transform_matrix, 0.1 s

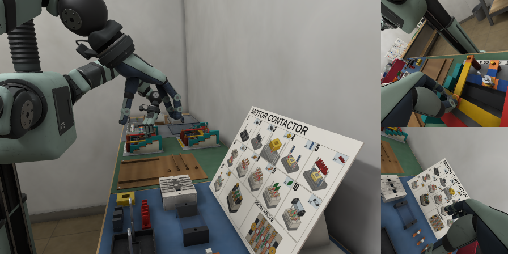R 369 -294 304, -1 0 -100, 95 30 -1, 81, tips 13 -10 103, 18 89 104, 3 90 105, -11 90 102. L 359 443 66, 0 0 -100, 40 92 0, 3, tips 17 -30 104, 13 -52 105, 6 -38 53, -9 -36 47. Base. Camera 367 -780 394, 16 96 -23, 98 -17 -4
right matrix: -0.300 0.954 -0.006 0.369 0.954 0.300 0.001 -0.294 0.003 -0.005 -1.000 0.304; gripper: 0.081; thumb: 0.013 -0.010 0.103; index: 0.018 0.089 0.104; middle: 0.003 0.090 0.105; ring: -0.011 0.090 0.102
left matrix: -0.919 0.395 -0.002 0.359 0.395 0.919 0.004 0.443 0.004 0.003 -1.000 0.066; gripper: 0.003; thumb: 0.017 -0.030 0.104; index: 0.013 -0.052 0.105; middle: 0.006 -0.038 0.053; ring: -0.009 -0.036 0.047
base: 0.000 0.000 0.000

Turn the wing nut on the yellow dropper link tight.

right matrix: -0.300 0.954 -0.006 0.368 0.954 0.300 0.002 -0.294 0.003 -0.005 -1.000 0.304
left matrix: -0.958 0.286 -0.006 0.357 0.286 0.958 0.002 0.443 0.006 0.000 -1.000 0.067; gripper: 0.002; thumb: 0.018 -0.030 0.104; index: 0.013 -0.053 0.105
